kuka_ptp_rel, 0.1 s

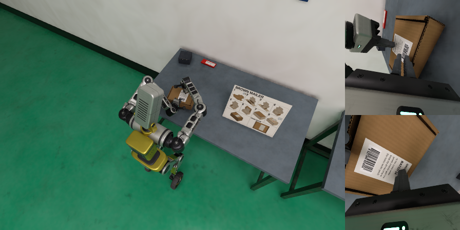R joints 94 5 -96 60 -84 71 -91, 562 45 96, 16 23 -96, 54 79 28, 0. L joints 103 5 -116 119 -139 100 40, 449 20 109, 85 16 -50, -49 -10 -87, 8. Torso joints 386. Base. Camera -263 -520 1459, 36 33 -87, 55 -83 -9

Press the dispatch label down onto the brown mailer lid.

R: PTP_REL {A1 0.51, A2 2.09, A3 -0.32, A4 5.04, A5 -0.62, A6 -0.42, A7 3.04}
R: GRIP(0.4)
L: PTP_REL {A1 3.60, A2 -2.20, A3 0.30, A4 2.07, A5 4.39, A6 0.33, A7 3.17}
L: GRIP(9.0)
